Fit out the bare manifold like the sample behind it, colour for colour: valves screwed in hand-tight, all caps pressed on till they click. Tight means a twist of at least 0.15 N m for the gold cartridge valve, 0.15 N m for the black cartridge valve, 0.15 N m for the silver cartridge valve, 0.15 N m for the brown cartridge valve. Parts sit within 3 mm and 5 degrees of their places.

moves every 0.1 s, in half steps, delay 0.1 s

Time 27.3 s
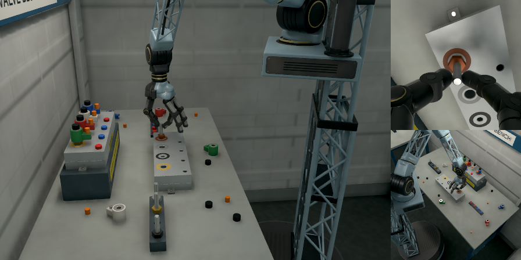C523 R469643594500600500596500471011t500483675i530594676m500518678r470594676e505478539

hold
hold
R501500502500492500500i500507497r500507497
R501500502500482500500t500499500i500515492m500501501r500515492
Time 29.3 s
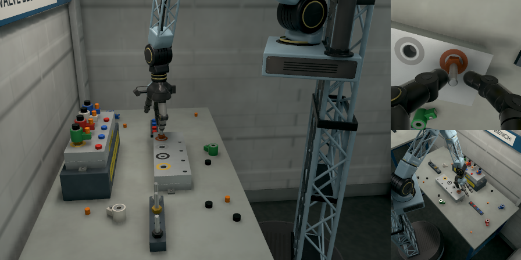C523 R468643595500600500459500591020t500477676i530625657m500520678r470625657e500466565

R500500500500388500500e494488555
R500500500498386499500
R502500499499384498500
R500498500500384500500
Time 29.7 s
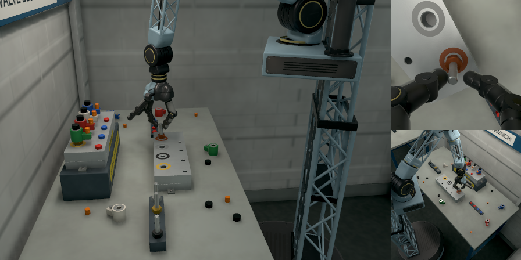C523 R468643594500600500406500533020t500477676i530625657m500520678r470625657e499464577

R499498498498384501500
R500500500498384501500
R501500502500384500500
R502500499500384500500
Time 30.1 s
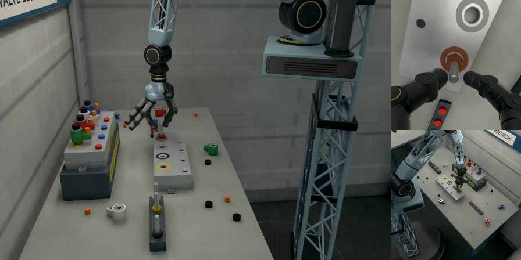C523 R468643594500600500414500450020t500477676i530625657m500520678r470625657e498462588

R501500498500384500500
R500500500500386500500
R501500502500386500500e499500527
R502500499500384500500
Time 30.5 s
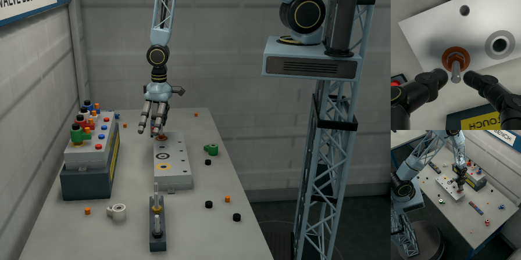C523 R468643594500600500482500402020t500477676i530625657m500520678r470625657e498462595

R502500499500384500500
R501500502500384500500
R501500502500384500500
R500500500498404501500t500503500m500497500e500502531
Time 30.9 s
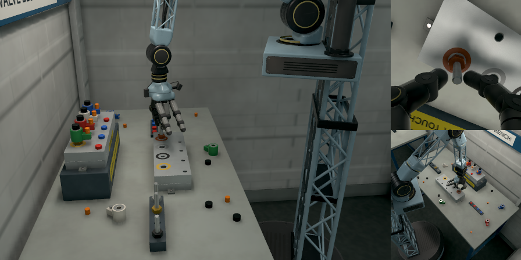C523 R469643594500600500563500422020t500477676i530625657m500520678r470625657e498462602

R500500500498444501500t500505500m500495500
R500500500500478500500m500495500
R502500499500494500500t500504500m500499500
Rt500504500
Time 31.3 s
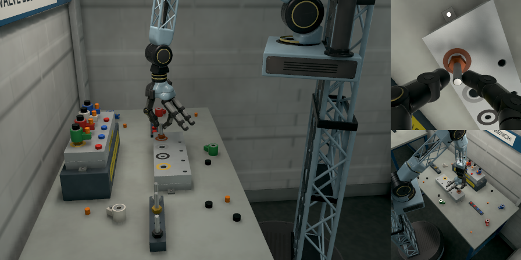C523 R469643594500600500592500460014t500481676i530625657m500518678r470625657e498462606

Rt500504500
Rt500504500
R500500500500506500500t500502499m500494498
R502500499500514500500t500509496i500497503m500481493r500497503
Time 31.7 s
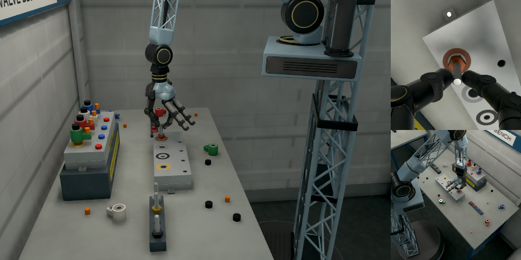C523 R469643594500600499592500461011t500484676i530625657m500518678r470625657e498462606

R502500499500538500500t500517492i500493506m500470486r500493506
R502500499502576499500t500520490i500491508m500468483r500491507
R500500500502606499500t500521490i500492506m500468484r500492506
R500500500500618500500i500492506m500469484r500492506
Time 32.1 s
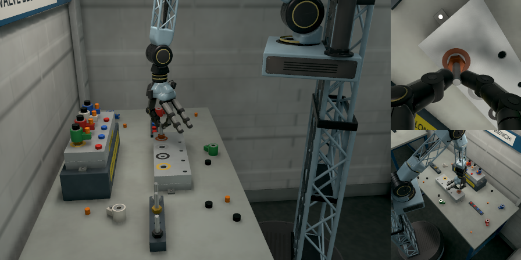C523 R469643594500600500576500435006t500485675i530619662m500515678r470619662e498462603

R498500501500618500500i500493505r500492505
R498500501500616500500i500497502r500492505
R498500501500616500500r500492505
R498500501500616500500i500501499r500492505
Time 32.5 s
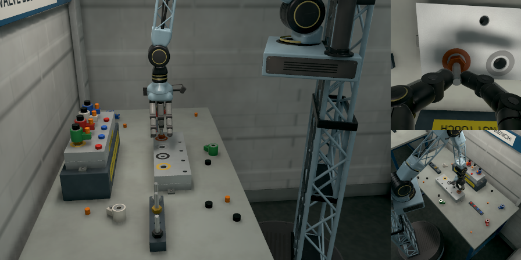C523 R469643594500600500500500400006t500485675i530607671m500515677r470609669e498462596

R496500501500618500500r500492505
R496500499500618500500
R496500501502616499500e502502454
R496498501502616499500
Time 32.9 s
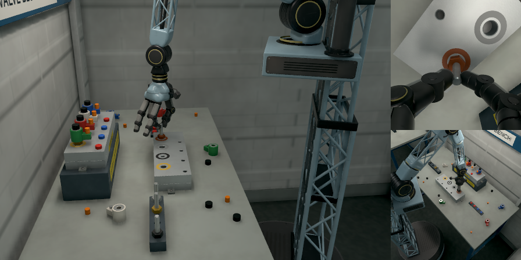C523 R469643594500600500424500435006t500485675i530603673m500514677r470600674e498462590

R496498501500616500500e505504449
R496500501501618502500
R497500503502618499500
R497500503502616499500
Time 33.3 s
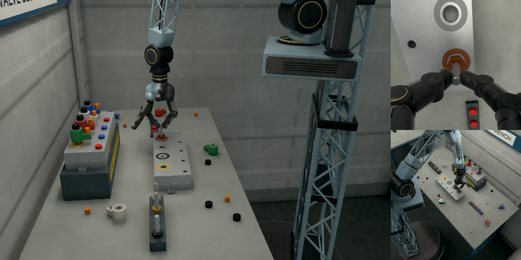C523 R469643594500600500401500516006t500485675i530603674m500514677r470599675e499463580

R497500503500614500500
R497500505501608502500
R497500505500602500500
R499500504502598499500
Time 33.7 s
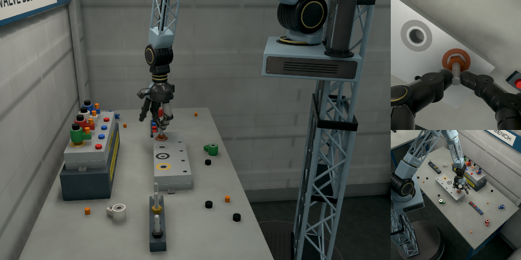C523 R469643594500600499446501584006t500485675i530603674m500514677r470599675e500466568

R499500504502596499500e507520440
R499500504502592499500
R499500504500590500500
R499500504500590500500e507520457
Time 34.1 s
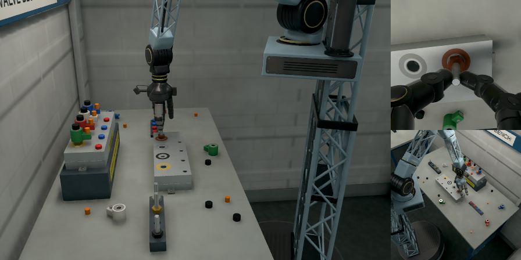C523 R469644594500600500514500599006t500485675i530603674m500514677r470599675e501470557

R499500504500588500500
R501500502502586499500
R501500502502586499500e507518465
R501500502500586500500
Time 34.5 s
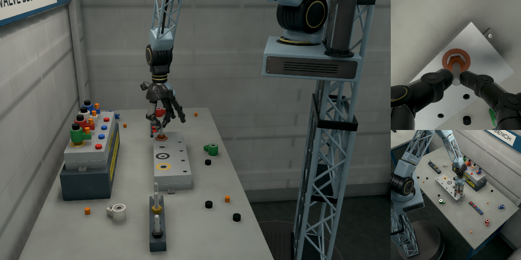C523 R469644594500600499571500570006t500485675i530603674m500514677r470599675e503473549

R501500502500586500500e505518472
R501500502500586500500
R501500502500586500500
R501500502500582500500t500518492m500474488r500499500e506516476
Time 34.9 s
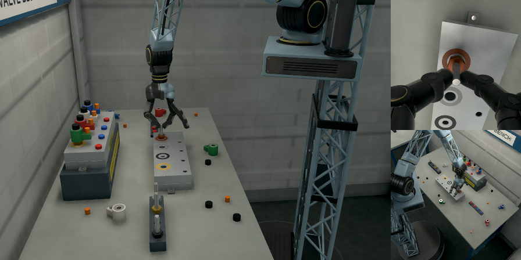C523 R469644594500600499599500514006t500485675i530603674m500514677r470599675e504477543

R501500502500560500500t500508497i500502499m500489496
R500500500502532499500t500499500i500501500m500499500r500501500
R501500502500512500500m500500499r500501500
R501500502500504500500t500499500m500500499
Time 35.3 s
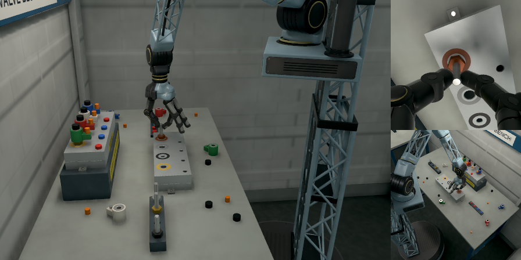C523 R469644594500600500595500470008t500484676i530603673m500515678r470599675e505479539

Rt500499500i500499500m500500499
Rt500497500i500502499m500501500r500503498
Rt500495500i500503498m500504500
hold
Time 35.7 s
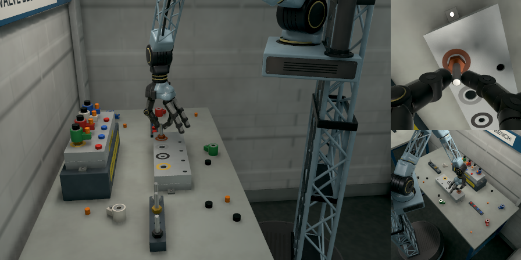C523 R469644594500600500595500468012t500482676i530603673m500517678r470600675e505479539

R500500500500498500500i500503498r500504498
R500500500500492500500i500508495m500501500r500513492
R500500500500482500500i500515489r500515490
R500500500500458500500i500511492r500513491
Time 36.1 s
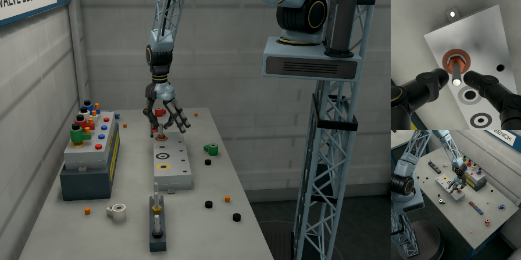C523 R469644594500600500596500471019t500478676i530605672m500521678r470606671e505479539

R500500500500432500500i500514489r500510492e496490516
R500500500500418500500t500499500i500513489r500508493
R502500499500414500500i500511491e493488522
R501500502500414500500i500508493r500505496
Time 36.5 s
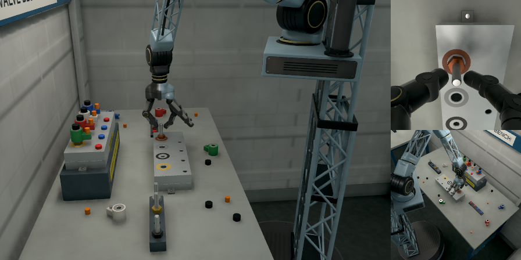C523 R469644594500600500599500513019t500478676i530617663m500521678r470620661e504477542

R501498502500414500500i500505496
R500498500500414500500i500504496r500505496e495484528
R500500500500414500500r500502498
R500500500500412500500e494486533
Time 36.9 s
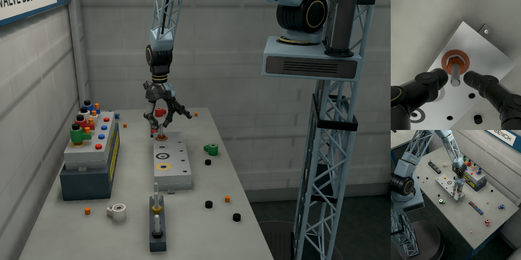C523 R469644594500600500572500570020t500477676i530623658m500521678r470624657e503474548

R499498502500412500500
R501498502500412500500r500502498
R502500499498412499500r500503497e492484541
R500500500499410498500
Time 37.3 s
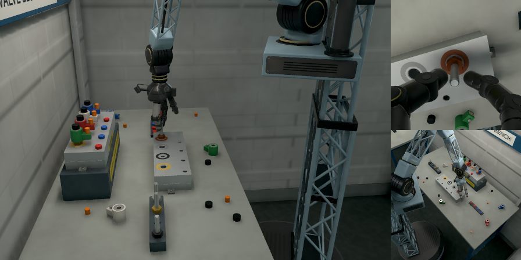C523 R469644594500600500515500599020t500477676i530625657m500521678r470622659e501470556

R500500500500406500500
R502500499500402500500
R501498502498400501500
R500498500498396501500e494486555
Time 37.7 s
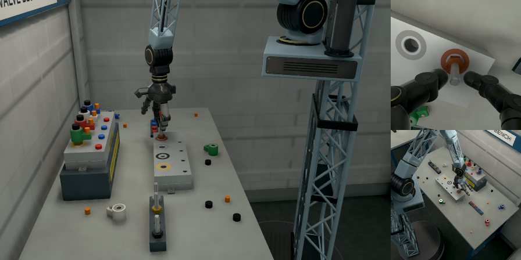C523 R469644594500600501448500586020t500477676i530625657m500521678r470622659e500467566

R500500500500392500500
R501500498500388500500
R500498500500388500500
R499498502500388500500
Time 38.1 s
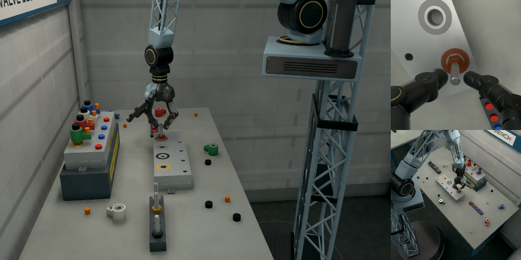C523 R469644594500600500403500523020t500477676i530625657m500521678r470622659e499464577

R500500500500386500500
R500502500500386500500
R502500499499386498500
R500500500499388498500
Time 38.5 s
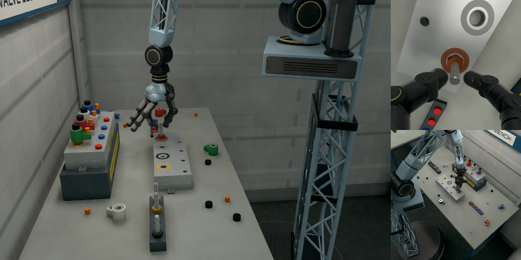C523 R469644594500600500418500442020t500477676i530625657m500521678r470622659e498462587

R499500498500388500500
R501500502500388500500
R501500502500386500500
R502500501500386500500
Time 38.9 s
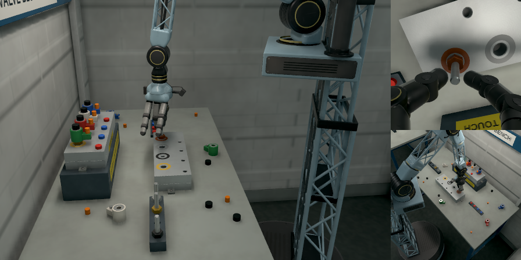C523 R469644594500600500488500401020t500477676i530625657m500521678r470622659e498462594

R502500501500386500500e500500531
R501500502500388500500
R500500500498402501500t500503500m500498500r500503498e499502529
R500500500498440501500t500505500m500496500
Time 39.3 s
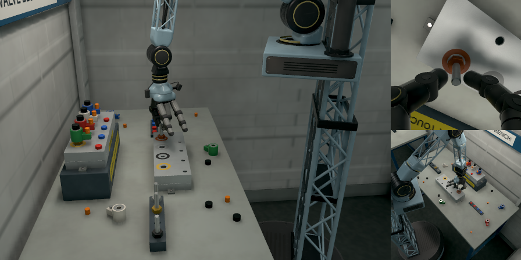C523 R469644594500600500567500425020t500477676i530625657m500521678r470622659e498462601

R500498500500474500500t500505500
Rt500505500m500496500
R500500500t500505500m500496500
Rt500505500m500496500
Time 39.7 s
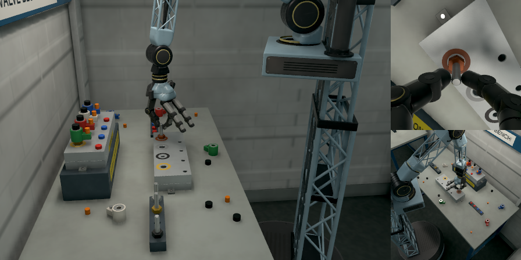C523 R469643594500600500585500448012t500482676i530625657m500517678r470624657e498462603

Rt500503499i500499501m500496499
Rt500510495i500495505m500484493r500495504
Rt500517491i500493506m500472486r500493506
R500500500500508500500t500520490i500493506m500469483r500493506
R501498498500520500500t500520490i500492506m500469483r500492506
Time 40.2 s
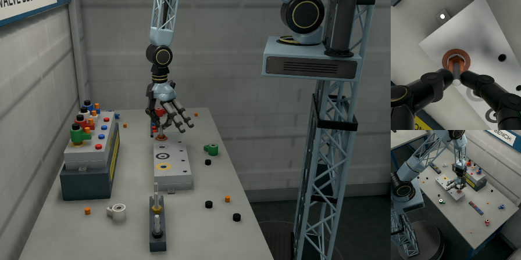C523 R469644594500600500585500447007t500485675i530621660m500515677r470621660e497463603

R501498498500550500500i500492506m500469484r500492506
R499498498500582500500i500492506r500492506
R499498496500602500500i500492505r500492505
R499498496500606500500i500492505r500492505
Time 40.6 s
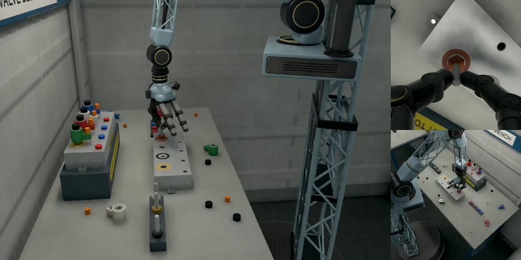C523 R469644594500600500562500421006t500485675i530612667m500514677r470612667e497462600

R499498496500606500500i500493505r500492505
R498498499500606500500i500492504r500492505
R498498499500606500500i500495502r500492504
R498498499500606500500i500500499r500495502
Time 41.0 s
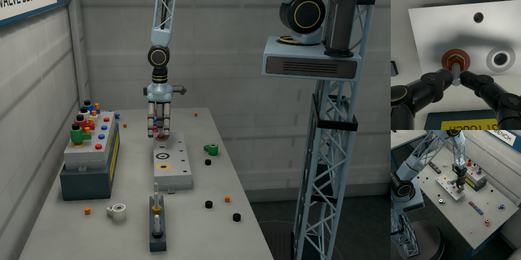C523 R469644594500600500489500401006t500485675i530604673m500514677r470603673e498462595

R498498499500606500500i500497501r500497501
R498498499500606500500i500494502r500497501
R496498499500606500500e503502456
R496498499500606500500
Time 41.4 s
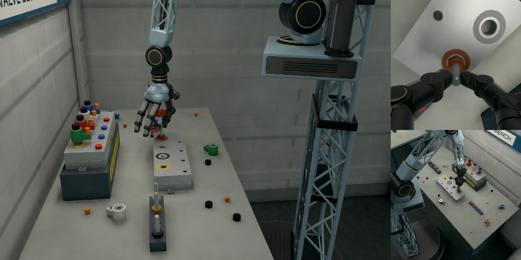C523 R469644594500600500423500437006t500484675i530598674m500514677r470597675e498463589

R496498501502606499500
R496498501502606499500
R498498501501606502500
R498498501501606502500
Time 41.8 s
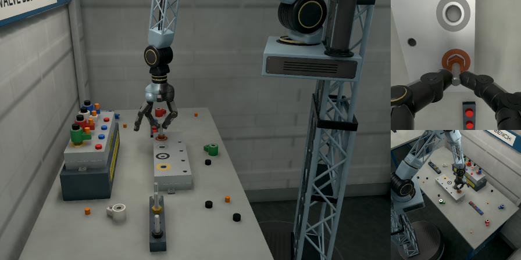C523 R469644594501600500400501509006t500484675i530594676m500514677r470595676e498464579

R499498502500606500500
R498498501500606500500e508516434
R499498502500604500500
R499500502500602500500
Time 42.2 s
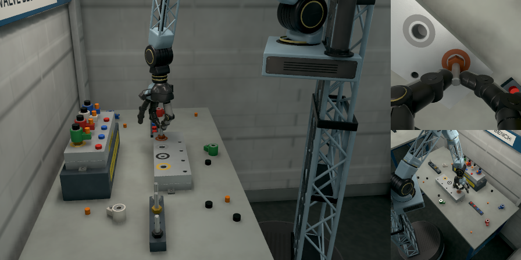C523 R469644594500600500436500576006t500484675i530594676m500514677r470595676e499466569

R501500502502598499500
R501498502502594499500
R501498502500592500500e508520452
R501498502500590500500
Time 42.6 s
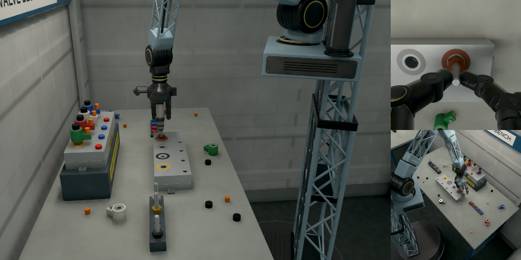C523 R469644594500600500503500600006t500484675i530594676m500514677r470595676e501470557

R501498502500588500500
R500500500502586499500
R500498500500586500500e509518463
R502498499500586500500
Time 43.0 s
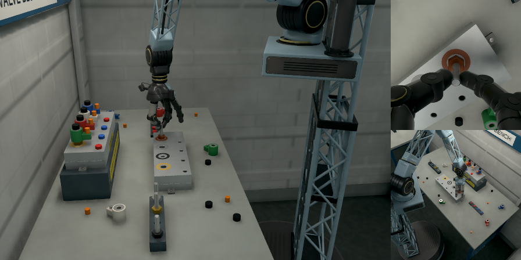C523 R469644594500600500563500578006t500484675i530594676m500514677r470595676e502474549

R502500499500586500500
R502500499500584500500
R502500499500582500500e507514471
R500500500500578500500
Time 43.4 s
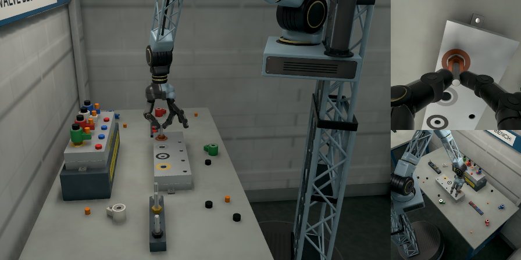C523 R469644594500600499597500526006t500484675i530594676m500514677r470595676e503477543

R501500498500568500500
R502500499500556500500
R501500498500544500500e504508484
R499500498500534500500
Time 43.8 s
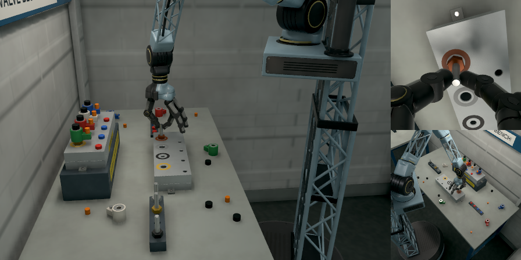C523 R469644594500600500597500476006t500484675i530594676m500514677r470595676e504479540

R499500498500520500500
hold
hold
R500500500
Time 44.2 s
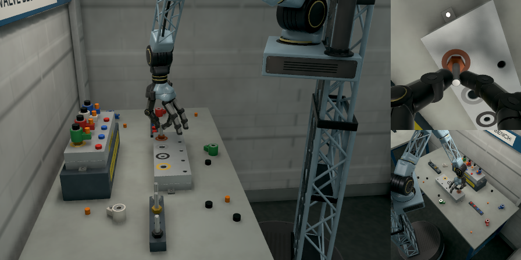C523 R469644594500600500592500460006t500484675i530594676m500514677r470595676e505480538

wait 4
Rt500520491m500471486
Rt500510496m500486494
R500502500t500499500m500499500
R500500500m500501500
R500498500t500499500
R500486500500496500500
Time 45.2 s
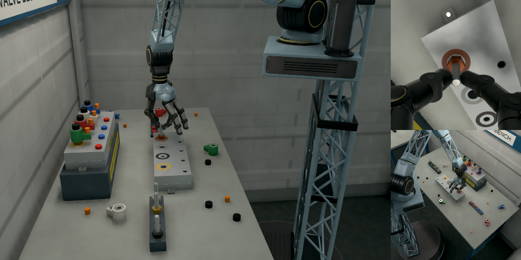C523 R469644594500600500592500461010t500483676i530594676m500516678r470595676e504480538

R499472496500488500500i500504498r500504498
R501466479500472500500t500496500m500503500
R503470456500452500500t500492500i500513494m500507500r500514493
R503482425500426500500i500515492r500516491e540474471
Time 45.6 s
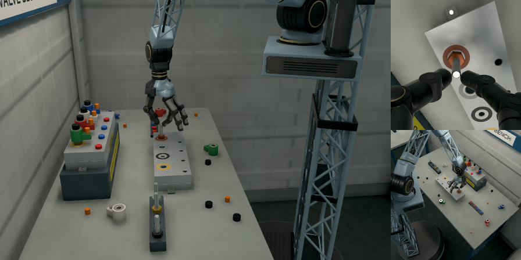C523 R469639592500600500595500470011t500482676i530597675m500516677r470597675e507476538

R504492406500406500500i500519488r500516490e540480465
R503500394500398500500i500517488r500515489e539482467
R503502392500396500500i500513490r500512491
R502504396500394500500r500509493
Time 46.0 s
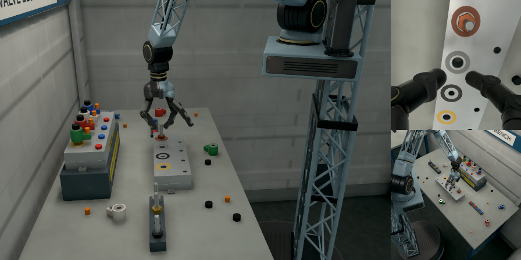C523 R470637574500600500595500532025t500475676i530616663m500523678r470615664e515471532

R504502396500394500500i500504497
R506502395500396500500
R504502396498396501500e524492479
R504500396498396501500e522496480
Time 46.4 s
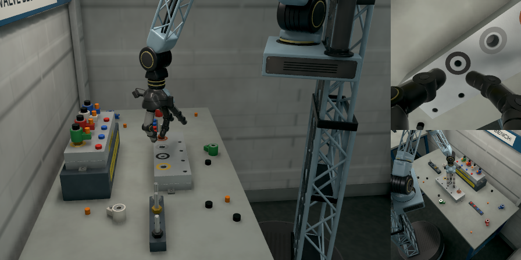C523 R470638552500600501544499590026t500475676i530625657m500524678r470624657e522468528

R503498394500396500500e521496484
R503498394500396500500e519496487
R503496394498394501500e515500486
R504498396498394499500e511504487
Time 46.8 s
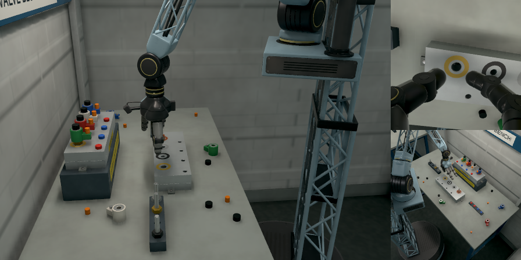C523 R471638530500600501469499595026t500475676i530625657m500524678r470624657e526467523

R502502396499396498500e505508488
R502504396500396500500e501512487
R502504398498400501500e499514488
R505510410498412501500
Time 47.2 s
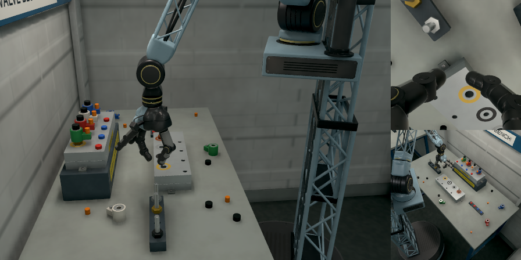C523 R471638507500600501411500545026t500475676i530625657m500524678r470624657e528469520

R505516426498430501500
R503522456498454501500
R502524483498476501500
R502516499
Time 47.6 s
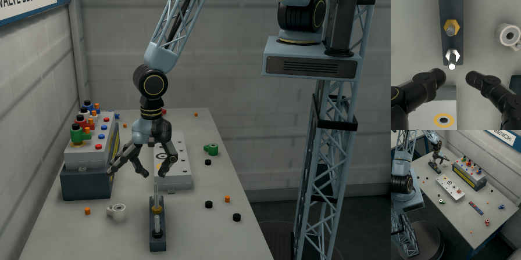C523 R472641492500600501400500494026t500475676i530625657m500524678r470624657e527473517

hold
R500500500500500500500
hold
hold
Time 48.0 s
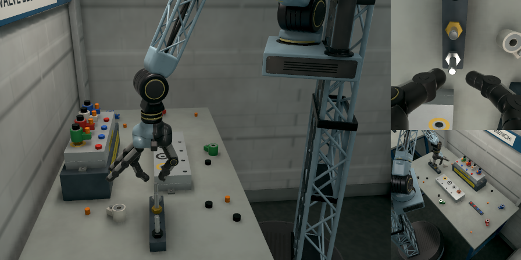C523 R472643491500600500401500490026t500475676i530625657m500524678r470624657e526475517

R502500501
R505502503
R505506503498500499500
R505512503
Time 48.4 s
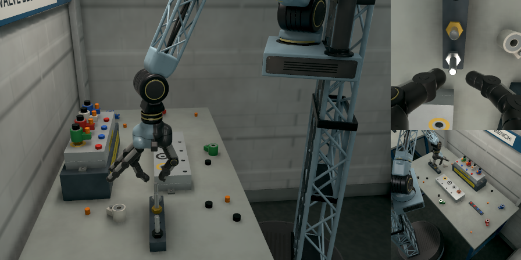C523 R472644491500600501401500489026t500475676i530625657m500524678r470624657e526475517

R503518503
R503524503
R502526501
R502524499t500501500m500499500
